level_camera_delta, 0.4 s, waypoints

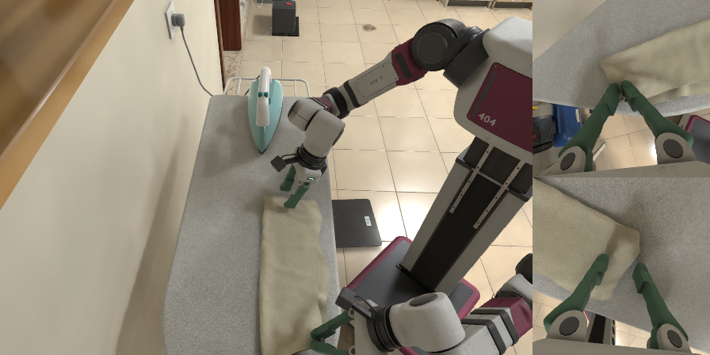R 56 725 591, -34 94 -8, -17 2 99, 40. L 95 695 229, -71 70 9, 12 0 99, 2. Camera 1642, 0 75 67, 100 0 0

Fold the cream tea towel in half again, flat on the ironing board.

R499514500501511493500 L500500500500500500498
